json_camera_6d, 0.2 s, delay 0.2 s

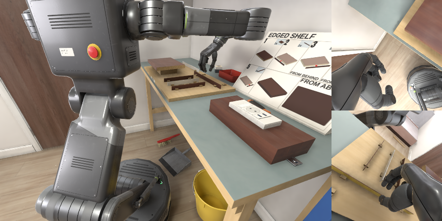R 236 -232 831, 3 87 49, -96 17 -23, 20, tips 15 29 124, 23 64 125, 6 65 125, -10 40 66, -21 39 60. L -264 -447 1044, 2 98 -18, -3 -18 -98, 18, tips 17 -24 106, 17 -70 108, 7 -43 74, -10 -40 66, -22 -39 60. Base. Camera 1147, -3 -87 -49
{"right": {"position": [0.236, -0.232, 0.831], "rotation": [0.285, 0.462, -0.840, -0.958, 0.169, -0.232], "gripper": 0.020, "thumb": [0.015, 0.029, 0.124], "index": [0.023, 0.064, 0.125], "middle": [0.006, 0.065, 0.125], "ring": [-0.010, 0.040, 0.066], "little": [-0.021, 0.039, 0.060]}, "left": {"position": [-0.264, -0.447, 1.044], "rotation": [0.999, -0.020, -0.025, -0.028, -0.181, -0.983], "gripper": 0.018, "thumb": [0.017, -0.024, 0.106], "index": [0.017, -0.070, 0.108], "middle": [0.007, -0.043, 0.074], "ring": [-0.010, -0.040, 0.066], "little": [-0.022, -0.039, 0.060]}, "base": [0.000, 0.000, 0.000]}

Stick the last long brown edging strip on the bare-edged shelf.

{"right": {"position": [0.232, -0.203, 0.852], "rotation": [0.285, 0.461, -0.840, -0.958, 0.169, -0.232], "gripper": 0.020, "thumb": [0.015, 0.030, 0.124], "index": [0.023, 0.064, 0.125], "middle": [0.006, 0.065, 0.125], "ring": [-0.010, 0.041, 0.066], "little": [-0.021, 0.039, 0.060]}, "left": {"position": [-0.264, -0.447, 1.044], "rotation": [0.999, -0.020, -0.025, -0.028, -0.181, -0.983], "gripper": 0.018, "thumb": [0.017, -0.024, 0.106], "index": [0.016, -0.070, 0.108], "middle": [0.007, -0.043, 0.073], "ring": [-0.010, -0.040, 0.065], "little": [-0.022, -0.039, 0.060]}, "base": [0.000, 0.000, 0.000]}
